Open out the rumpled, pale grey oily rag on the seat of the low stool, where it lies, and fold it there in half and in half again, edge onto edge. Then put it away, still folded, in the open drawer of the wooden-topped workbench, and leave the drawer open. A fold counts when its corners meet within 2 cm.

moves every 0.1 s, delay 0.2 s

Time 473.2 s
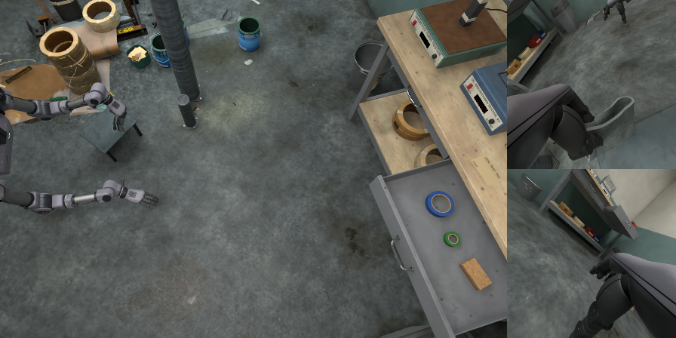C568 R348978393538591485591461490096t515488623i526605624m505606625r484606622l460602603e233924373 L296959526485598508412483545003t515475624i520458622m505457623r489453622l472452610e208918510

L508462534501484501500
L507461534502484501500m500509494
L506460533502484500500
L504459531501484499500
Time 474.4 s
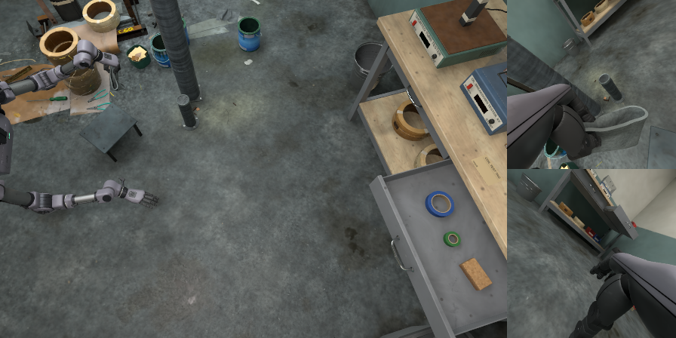C568 R348978393538591485591460490096t515488623i526605624m505606625r484606622l460602603e233924373 L301904566487599499405487472002t512474623i520458622m505456624r489453622l472452610e215892543

L494463518500486497500
L495471514500489497500
L496480510500492498500
L498489505
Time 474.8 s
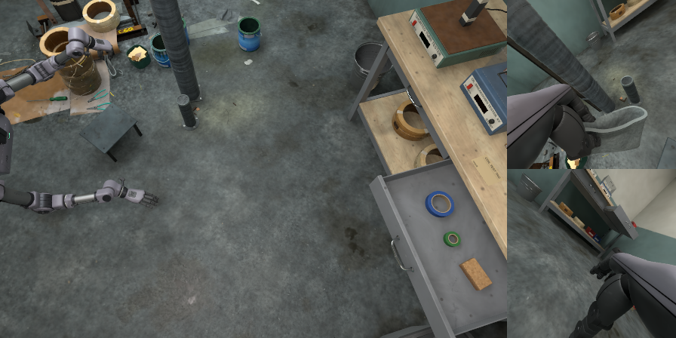C568 R348978394538591485591461490096t515488623i526605624m505606625r484606622l460602603e233924373 L299888574493600497412492453002t511474623i520458622m505456624r489453622l472452610e214883549

hold
L500501499500500500500
hold
hold
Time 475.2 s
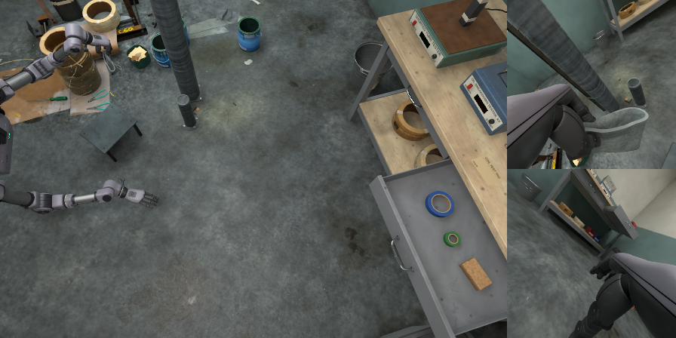C568 R348978393538591484591460490096t515488623i526605624m505606625r484606622l460602603e233924373 L298885576494600497414493450002t511474623i520458622m505456624r489453622l472452610e214882549

hold
hold
hold
hold
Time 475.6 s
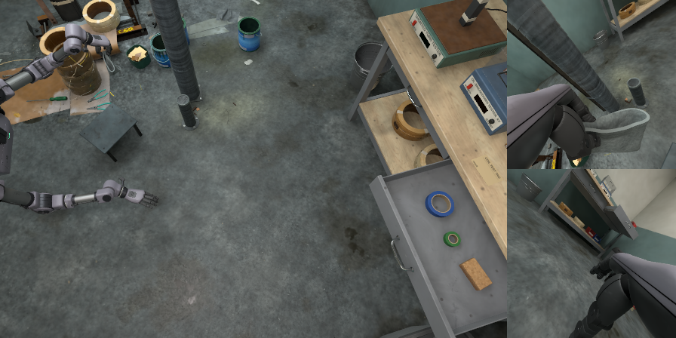C568 R348978393538591484591461490096t515488623i526605624m505606625r484606622l460602603e233924373 L298885576494600497414493450002t511474623i520458622m505456624r489453622l472452610e214882549

R500499500 L500499500
R500497500 L500497500
R500494500e500493500 L500494500e499493500
R500490500e500488500 L500490500e499488500
R500487500e500485500 L500486501e499485500
R500484500e500483500 L500484501e500484500
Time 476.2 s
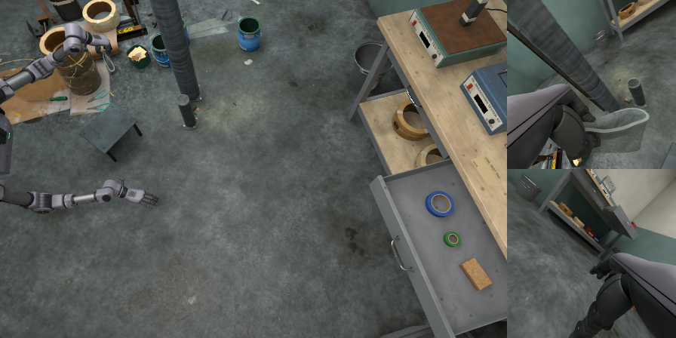C568 R348975393538591484591460490096t515488623i526605624m505606625r484606622l460602603e233921373 L298883575494600497414493450002t511474623i520458622m505456624r489453622l472452610e214879550

R500480500e500480500 L500480500e500480500
R500477500e500478500 L500477500e501478500
R500475500e499479500 L500474500e502477500
R500475500e499480500 L500475500e503478500
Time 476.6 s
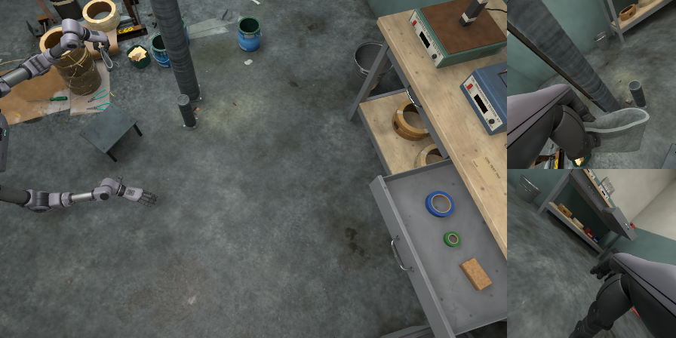C568 R348967393538591485591460490096t515488623i526605624m505606625r484606622l460602603e232913373 L298875576494600497414493450002t511474623i520458622m505455624r489453622l472452610e214871550

R500477500e500480500 L500477500e501479500
R500479500e500479500 L500479500e500480500
R500480500e500479500 L500480500e500480500
R500480500e500479500 L500480500e500480500
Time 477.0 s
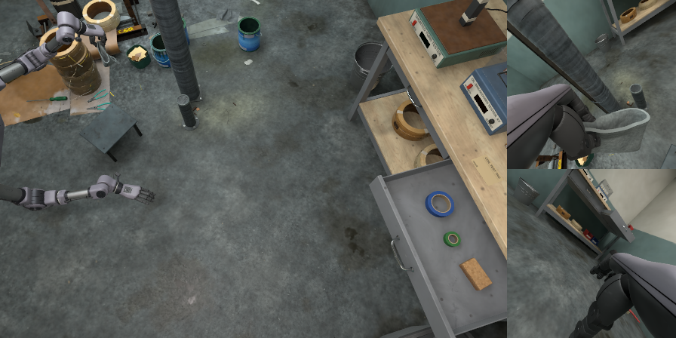C568 R348957393538591484591461490096t515488623i526605624m505606625r484606622l460602603e232904373 L298865576494600497414493450002t511474623i520458622m505455624r489453622l472452610e215861550

R500479500e500479500 L500479500e501479500
R500480500e500479500 L500480500e500480500
R500480500e500480500 L500480500e500480500
R500480500e500479500 L500479500e500480500
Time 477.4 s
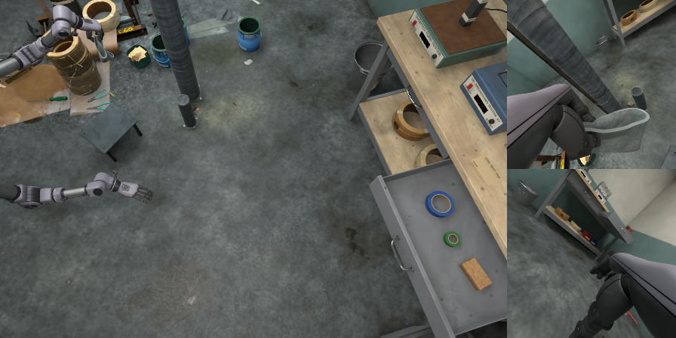C568 R348948393538591485591460490096t515488623i526605624m505606625r484606622l460602603e232895373 L298856576494600497414493450002t511474623i520458622m505455624r489453622l472452610e215852550

R500479500e500480500 L500479500e501480500
R500479500e500480500 L500479500e501480500
R500480500e500479500 L500480500e500480500
R500481500e500479500 L500481500e500480500
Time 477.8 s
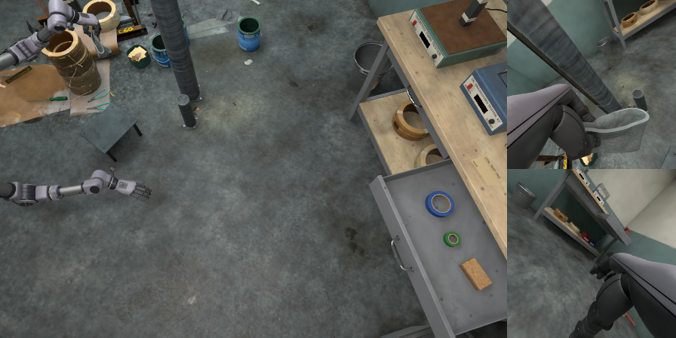C568 R348939393538591484591460490096t515488623i526605624m505606625r484606622l460602603e232886373 L298847576494600497414493450002t511474623i520458622m505455624r489453622l472452610e215843550

R500481500e500480500 L500481500e500480500
R500479500e500480500 L500479500e501480500
R500479500e500480500 L500479500e501480500
R500480500e500480500 L500480500e500480500
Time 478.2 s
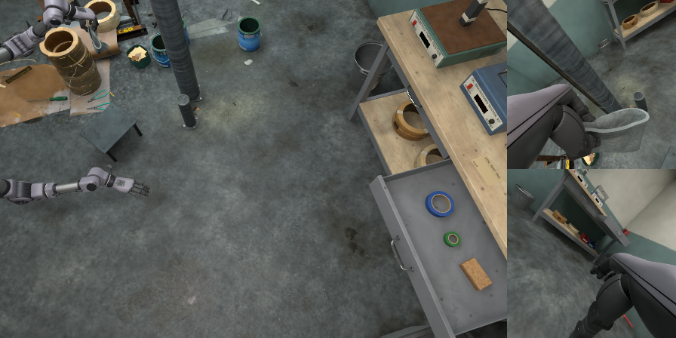C568 R348930393538591484591461490096t515488623i526605624m505606625r484606622l460602603e232877373 L298838576494600497414493450002t511474623i520458622m505455624r489453622l472452610e215834550

R500482500e500480500 L500481500e499480500
R500481500e500480500 L500480500e500480500
R500480500e500480500 L500481500e500480500
R500479500e500479500 L500480500e500480500
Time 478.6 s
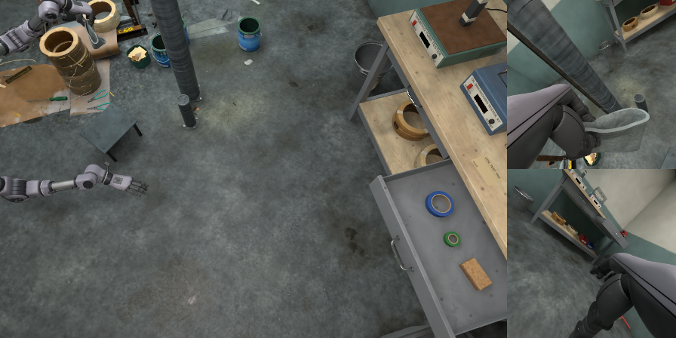C568 R348922393538591485591461490096t515488623i526605624m505606625r484606622l460602603e232868373 L298829576494600497414493450002t511474623i520458622m505455624r489453622l472452610e215826550

R500479500e500479500 L500479500e500479500
R500479500e500479500 L500479500e501479500
R500478500e500479500 L500478500e501479500
R500479500e500479500 L500479500e500479500
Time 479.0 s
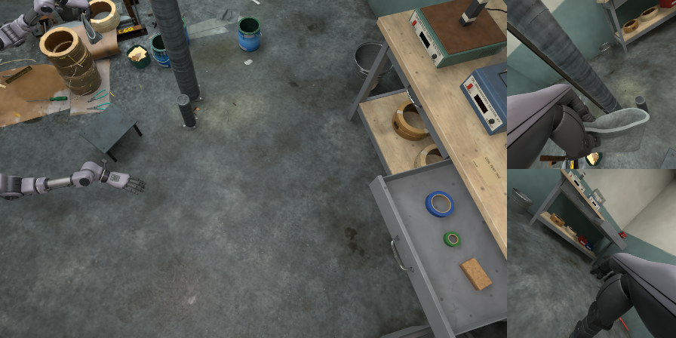C568 R348913393538591484591461490096t515488623i526605624m505606625r484606622l460602603e232859373 L298820576494600497414493450002t511474623i520458622m505455624r489453622l472452610e215817550

R500481500e500479500 L500480500e500480500
R500480500e500479500 L500479500e500479500
R500479500e500479500 L500479500e500479500
R500478500e500479500 L500479500e501479500
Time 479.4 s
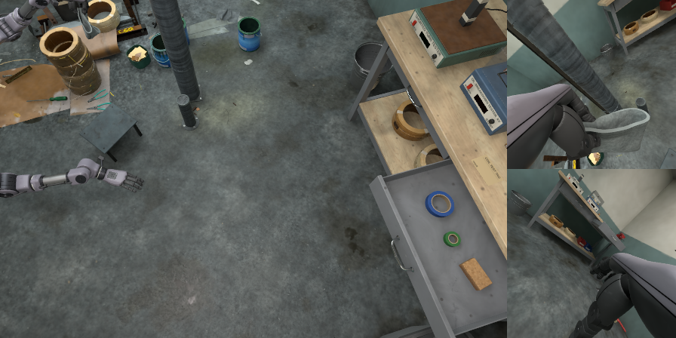C568 R348904393538591485591461490096t515488623i526605624m505606625r484606622l460602603e232850373 L298811576494600497414493450002t511474623i520458622m505455624r489453622l472452610e215808550

R500479500e500479500 L500480500e500480500
R500482500e501479500 L500482500e499480500
R500485500e502478501 L500485500e497481500
R500489500e501484501 L500489500e498486500
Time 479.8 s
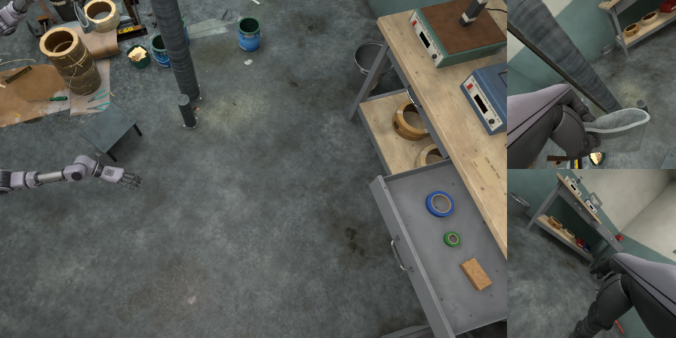C568 R348894393538591484591461490096t515488623i526605624m505606625r484606622l460602603e232841373 L298802576494600497414493450002t511474623i520458622m505455624r489453622l472452610e215799550

R500493500e500491500 L500493500e499492500
R500496500 L500496500
hold
hold
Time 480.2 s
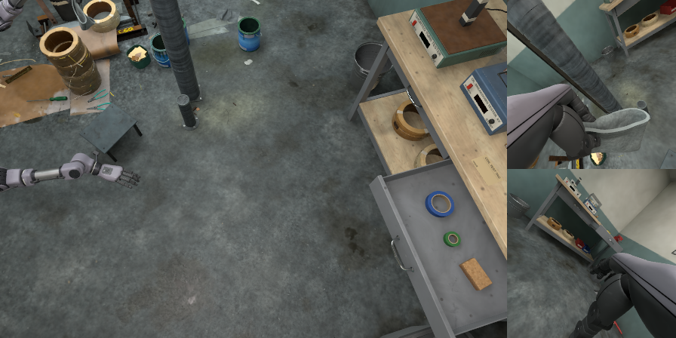C568 R348890393538591484591461490096t515488623i526605624m505606625r484606622l460602603e233836373 L298798576494600497414493450002t511474623i520458622m505455624r489453622l472452610e214794549

hold
hold
B502500498
B508501495
B516502490
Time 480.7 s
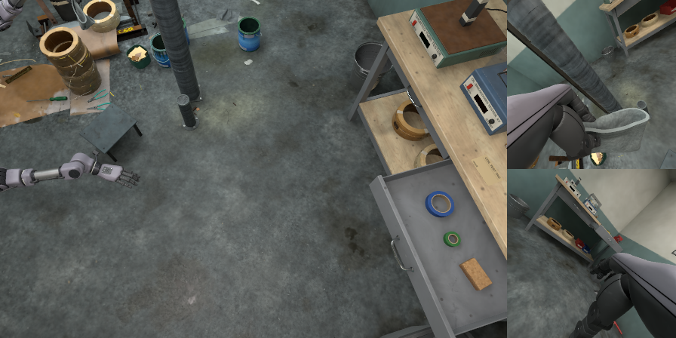C568 R348890393538591484591461490096t515488623i526605624m505606625r484606622l460602603e233836373 L298798575494600497414493450002t511474623i520458622m505455624r489453622l472452610e215795549

B523503485
B530503480
B537504476
B543504472
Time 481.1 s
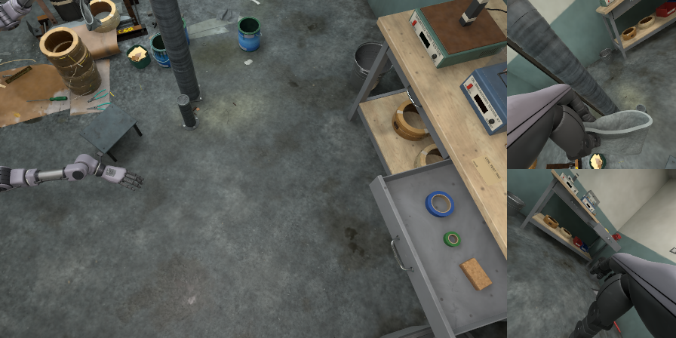C568 R356890389537591483591460486096t515488623i526605624m505606625r484606622l460602603e240836374 L314798574494600497412493454002t511474623i520458622m505455624r489453622l472452610e229795551

B548505468
B553505465
B558505462
B562506459
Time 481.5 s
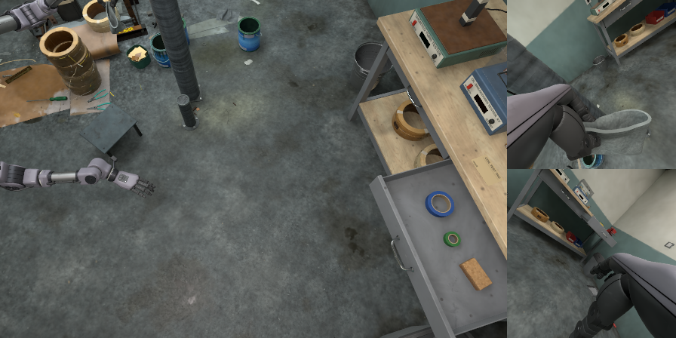C568 R373890379535591480589460477096t515488623i526605624m505606625r484606622l460602603e255836375 L348798567493600498408493462002t512474623i520458623m505456624r489453622l472452610e262795552

B566506456
B568506455
B571506453
B571506453
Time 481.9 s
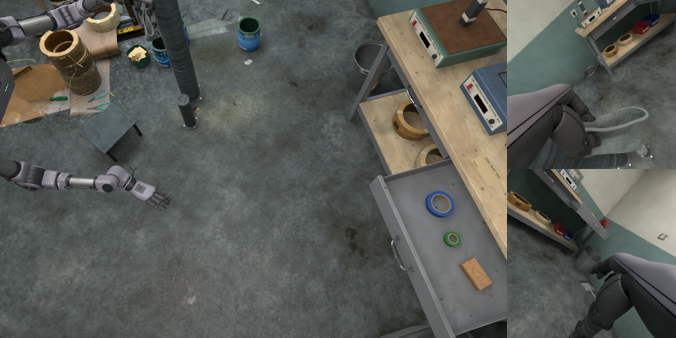C568 R393890363532591475585461466096t515488623i526605624m505606625r484606622l460602603e276836375 L393798552493600499404493474002t512474623i520458623m505456624r489453622l472452610e306795549

B572506453
B570505454
B569505454
B568506455
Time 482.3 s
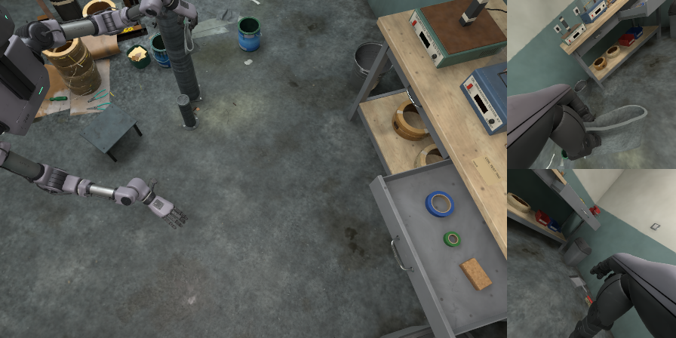C568 R414890343529591471580460454096t515488623i526605624m505606625r484606622l460602603e300836370 L441798530493600500401493488002t512474623i520458623m505456624r489453622l472452610e354795539

B565506457
B561505460
B557505462
L498501499499500500500 B552505465
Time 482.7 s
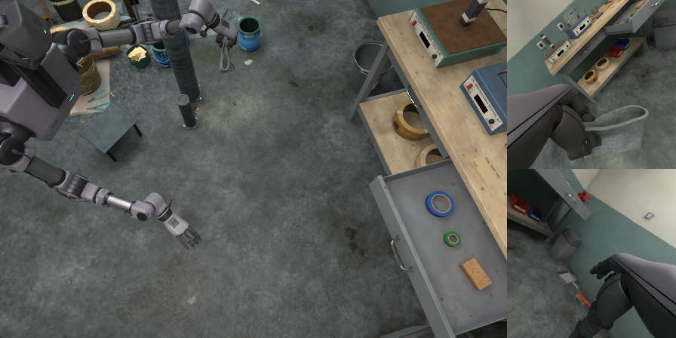C568 R430890321525591467573460444096t515488623i526605624m505606625r484606622l460602603e320836364 L481798503493600501400493501002t513474623i520457623m505456624r489453622l472452610e396795524

L499500500 B547505469
B541504473
B535504477
B528503481
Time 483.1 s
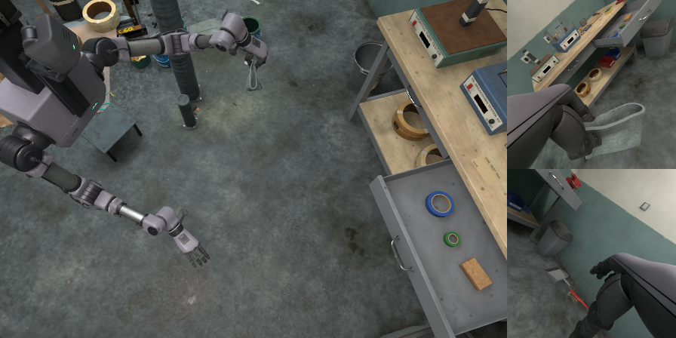C568 R440890304521591465567460437096t515488623i526605624m505606625r484606622l460602603e334836357 L508798480493600501401493511002t513474623i520457623m505456624r489453622l472452610e425794509

B521502486
B514502491
B507501496
B503502497
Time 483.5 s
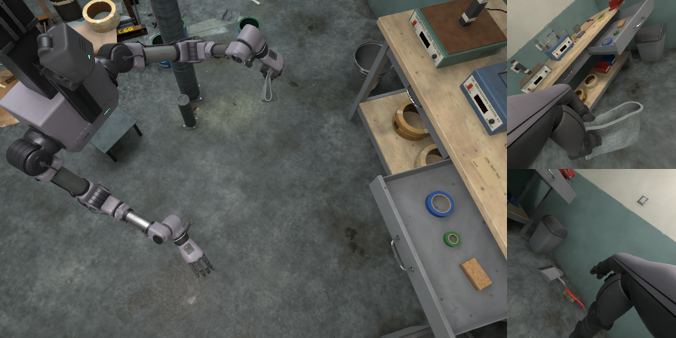C568 R444890295519591464564460434096t515488623i526605624m505606625r484606622l460602603e341836353 L520798468493600501401493515002t513474623i520457623m505456624r489453622l472452610e438794502

B505506495
B510511490
B517516486
B522521481
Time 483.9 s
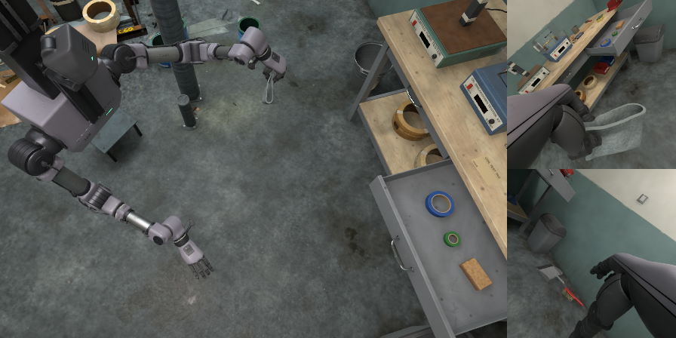C568 R443890295518591464563461433096t515488623i526605624m505606625r484606622l460602603e343836354 L523798466493600501402493517002t513474623i520457623m505456624r489453622l472452610e443794501

B526525477
B531530473
B535534469
B539537466
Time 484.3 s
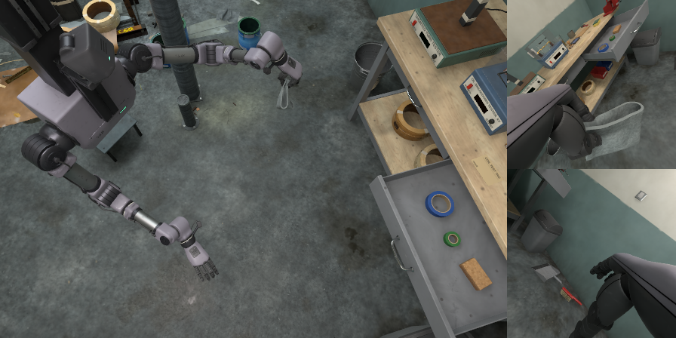C568 R450890292516591463559461429096t515488623i526605624m505606625r484606622l460602603e354836358 L542798457493600502403493524002t513474623i520457623m505456624r489453622l472452610e464794497

Li498520488 B543540463
B545542461
B547544459
B549546457
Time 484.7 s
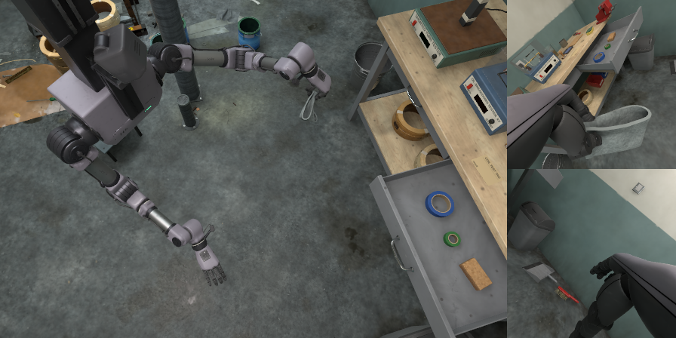C568 R461890286512591461550460423096t515488623i526605624m505606625r484606622l460602603e372836362 L570798440494600502406493534002t514473623i520457623m505456624r489453622l472452610e497794489

B551547455
B553549453
B553550453
B553550454
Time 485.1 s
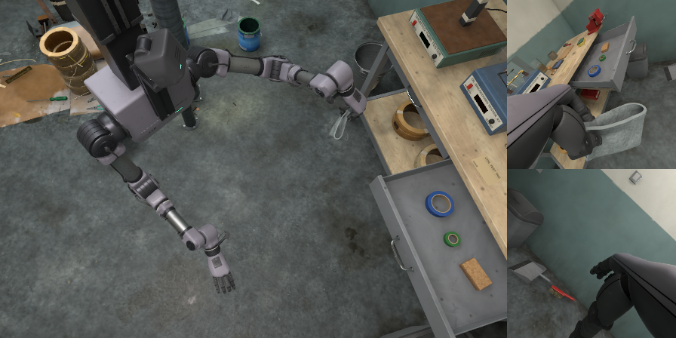C568 R471890279507591460541461418096t515488623i526605624m505606625r484606622l460602603e389836365 L597798419494600503411493545002t514473623i520457623m505456624r489453622l472452610e525794478

B551547456
B550546457
B549546457
B545543460
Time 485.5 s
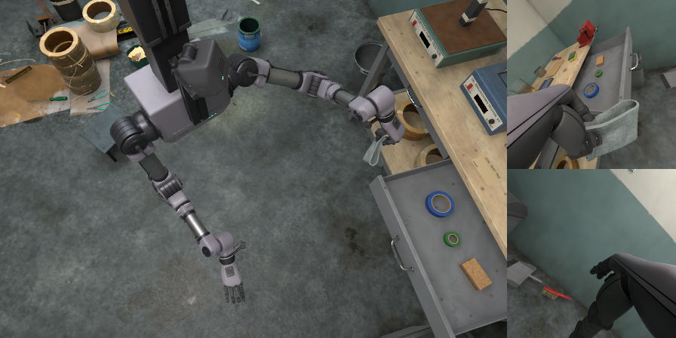C568 R482890267501591459528461412096t515488623i526605624m505606625r484606622l460602603e418836365 L629798386494600504419493558002t514473623i520457623m505456624r489453622l472452610e572794452

B543541462
B540537465
B536534468
B533531471
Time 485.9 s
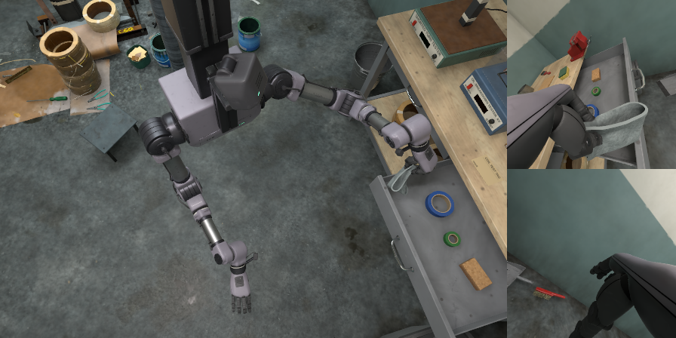C568 R491890257497591459517461410096t515488623i526605624m505606625r484606622l460602603e437836362 L650798359495600505426493567002t515473623i520457623m505456624r489453622l472452610e600794431

B528527475
B521523480
B510519484
B503514488
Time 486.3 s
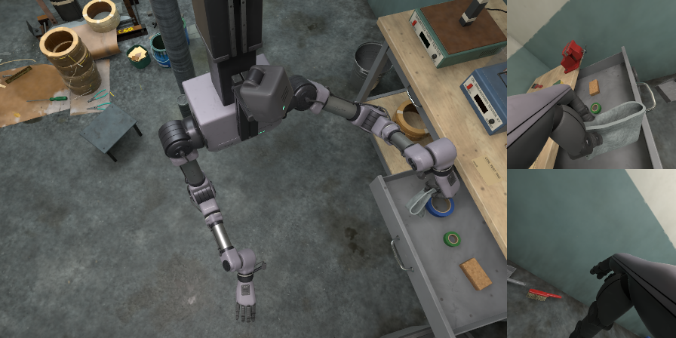C568 R495890250493591460510460409096t515488623i526605624m505606625r484606622l460602603e450836359 L662797339495600505432493573002t515473623i520457623m505456624r489453622l472452610e618794415

B500509493
hold
hold
hold
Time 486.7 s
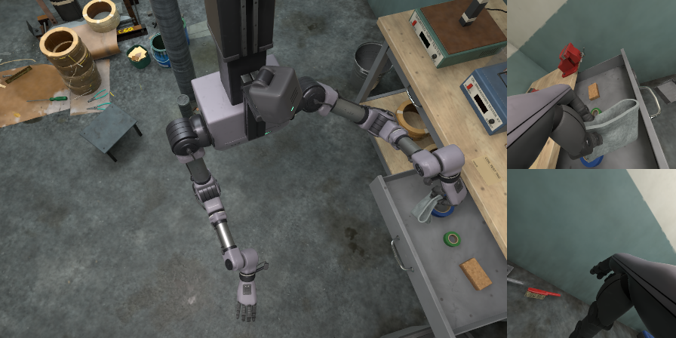C568 R495890251492591460508461408096t515488623i526605624m505606625r484606622l460602603e453836361 L664798336495600505434493574002t515473623i520457623m505456624r489453622l472452610e622794414

hold
hold
hold
hold
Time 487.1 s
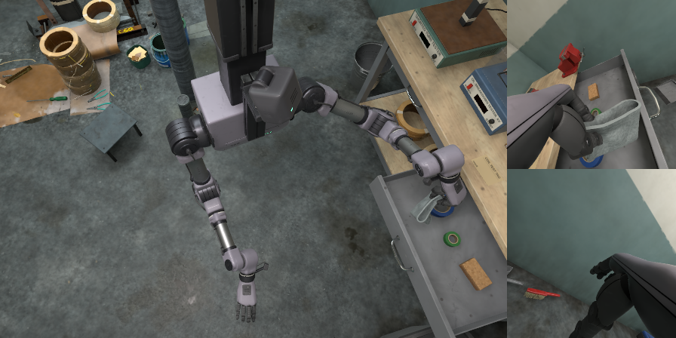C568 R495890251492591460508461408096t515488623i526605624m505606625r484606622l460602603e453836361 L664798336495600505434493574002t515473623i520457623m505456624r489453622l472452610e622794414

hold
hold
hold
hold
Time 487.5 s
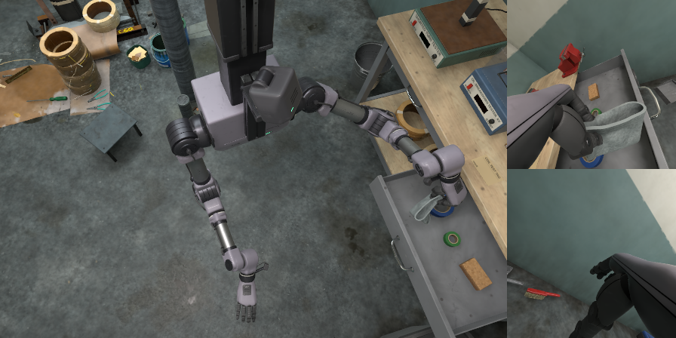C568 R495890251492591460508461408096t515488623i526605624m505606625r484606622l460602603e453836361 L664798336495600505434493574002t515473623i520457623m505456624r489453622l472452610e622794414

hold
hold
hold
hold
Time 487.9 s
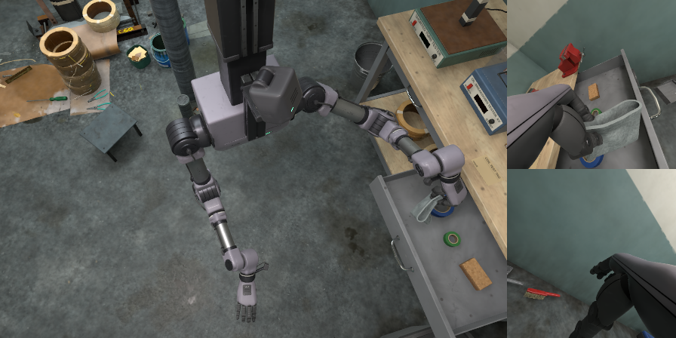C568 R495890251492591460508461408096t515488623i526605624m505606625r484606622l460602603e453836361 L664798336495600505434493574002t515473623i520457623m505456624r489453622l472452610e622794414

hold
hold
hold
hold
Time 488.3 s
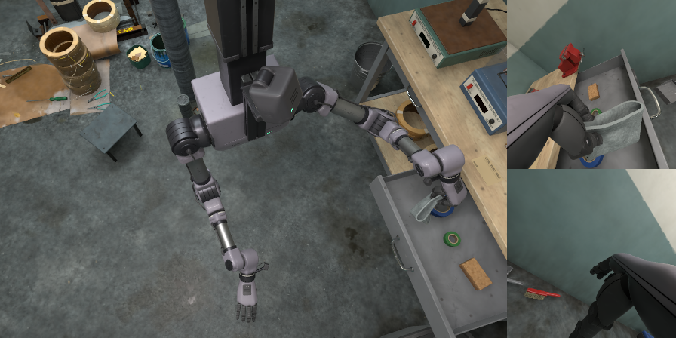C568 R495890251492591460508461408096t515488623i526605624m505606625r484606622l460602603e453836361 L664798336495600505434493574002t515473623i520457623m505456624r489453622l472452610e622794414

hold
hold
hold
hold
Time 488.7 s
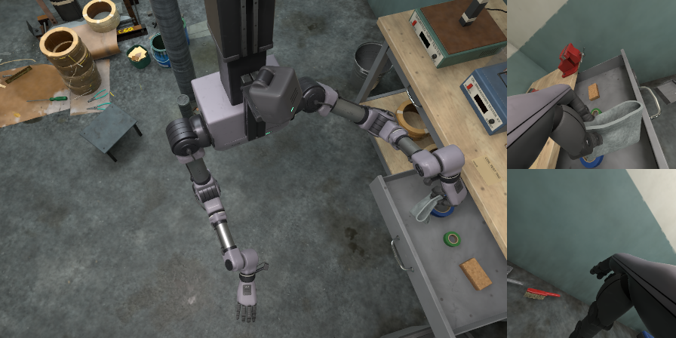C568 R495890251492591460508461408096t515488623i526605624m505606625r484606622l460602603e453836361 L664798336495600505434493574002t515473623i520457623m505456624r489453622l472452610e622794414

hold
hold
hold
hold
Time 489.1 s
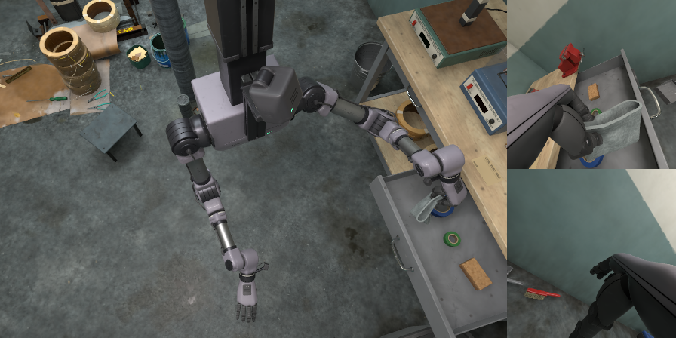C568 R495890251492591460508461408096t515488623i526605624m505606625r484606622l460602603e453836361 L664798336495600505434493574002t515473623i520457623m505456624r489453622l472452610e622794414

hold
L503511504
L506522508
L507527510
L508527509
L507527509
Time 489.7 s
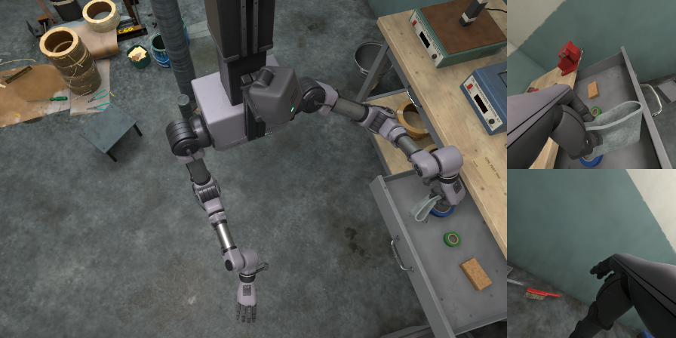C568 R495890251492591460508461408096t515488623i526605624m505606625r484606622l460602603e453836361 L666804338495600505434493574002t515473623i520457623m505456624r489453622l472452610e623794421

L505527508
L503529508
L500529506
L499529505
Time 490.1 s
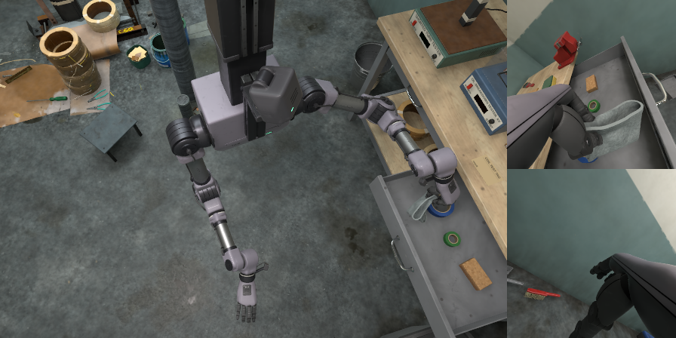C568 R495890251492591460508461408096t515488623i526605624m505606625r484606622l460602603e453836361 L668816342495600505434493574002t515473623i520457623m505456624r489453622l472452610e622793430

L500530503501500500500
L504528497502500501500
L507525489502500502500
L510519480503500503500
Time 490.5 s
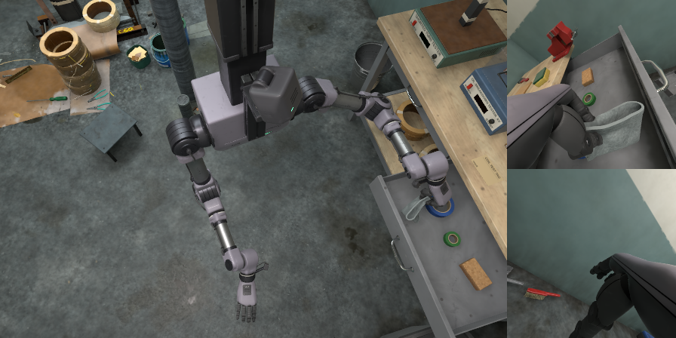C568 R495890251492591460508461408096t515488623i526605624m505606625r484606622l460602603e453836361 L669829344495600506434492574002t515473623i520457623m505456624r489453622l472452610e618799430

L513514476503500502500
L513513475502501501500
L512515478
L511518479501500500500
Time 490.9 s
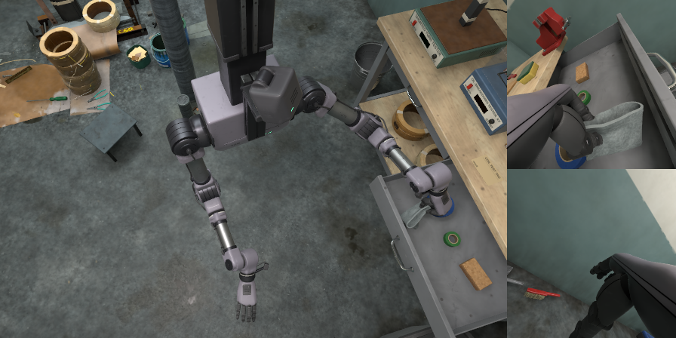C568 R495890251492591460508460409096t515488623i526605624m505606625r484606622l460602603e453836361 L673837335491599509434487574002t515473623i520457623m505456624r489453622l472452610e613807409

L510519481
L510522482
L510523483
L511521482
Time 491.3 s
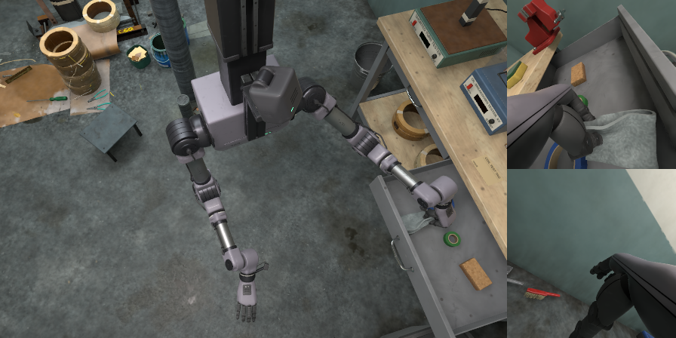C568 R495890251492591460508460409096t515488623i526605624m505606625r484606622l460602603e453836361 L678845327490599510434486574002t515473623i520457623m505456624r489453622l472452610e609807394

L512517480
L512510481
L510505484
L505501492
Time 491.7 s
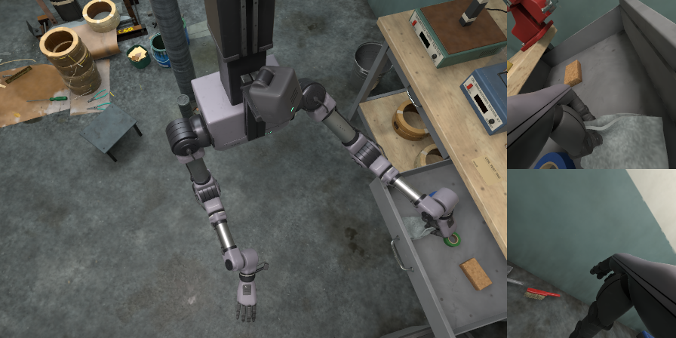C568 R495890251492591460508460409096t515488623i526605624m505606625r484606622l460602603e453836361 L682854319490599510434486574002t515473623i520457623m505456624r489453622l472452610e608800380

L502500498
hold
L500500500
Lt505461482m500509494
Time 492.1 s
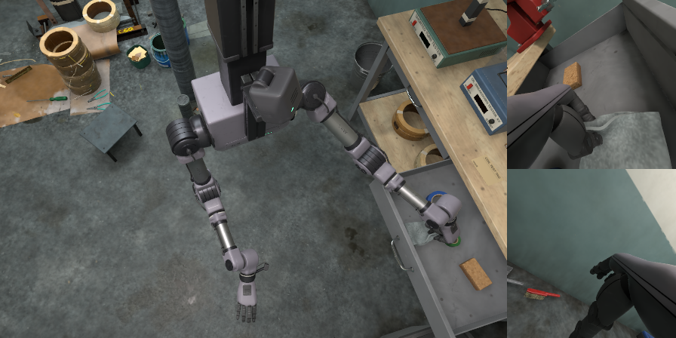C568 R495890251492591460508461408096t515488623i526605624m505606625r484606622l460602603e453836361 L684855316491599510434486574002t515473623i520457623m505456624r489453622l472452610e608796376

Lt504469488i499510494m500501497r499494500l499495500
Lt501488498i501489501m500487501r499486501l497484501
Lt500502501i502478503m500476502r498478500l496482500
Lt500506501i502476501m500481501l496483500
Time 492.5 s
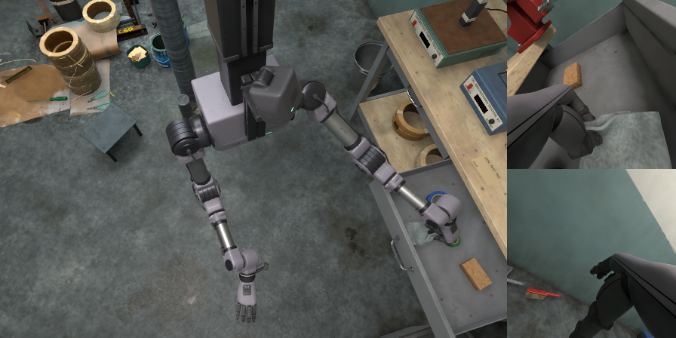C568 R495890251492591460508461408096t515488623i526605624m505606625r484606622l460602603e453836361 L684854316491599510434486574003t515472623i520455624m505454624r489450622l471449610e608796376

Lt500510502i502479500m500483500r499490499l498491499
Lt500505501i501491500m500493500l499495499
Lt500501500i500499500m500498500
L501498499r500499500l500499500
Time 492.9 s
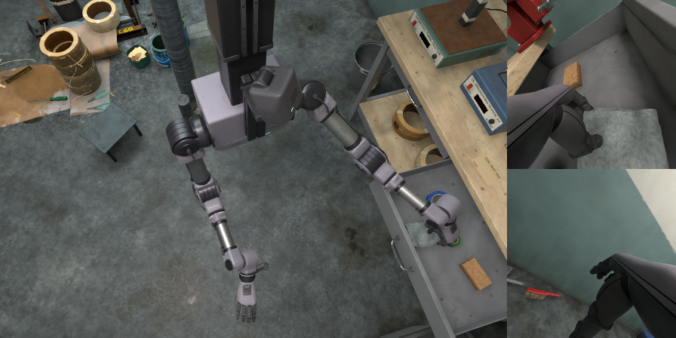C568 R495890251492591460508461408096t515488623i526605624m505606625r484606622l460602603e453836361 L684854316491599510434486574034t515477624i523428625m505430625r487430622l467430610e608796376

L504490495
L507479492
L506468494
L502460498
